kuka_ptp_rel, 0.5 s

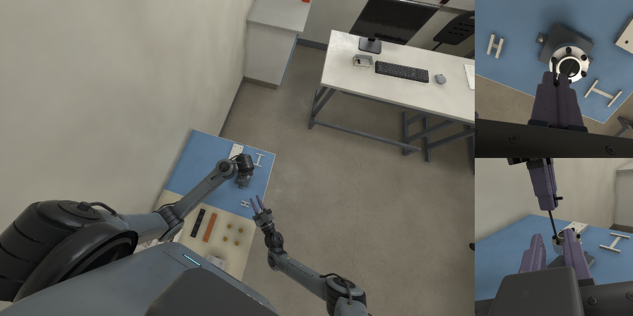R joints 21 25 -117 64 68 18 55, 309 -20 181, 61 79 0, 79 -61 0, 24. L joints -2 -1 -17 95 -30 -94 -18, 384 89 192, 0 0 -100, 91 42 0, 4. Torso joints 728. Base. Camera 207 25 1013, 29 16 -94, 47 -88 0

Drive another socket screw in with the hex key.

L: PTP_REL {A1 -0.41, A2 2.11, A3 -6.92, A4 1.15, A5 26.79, A6 0.24, A7 38.05}
L: GRIP(0.0)
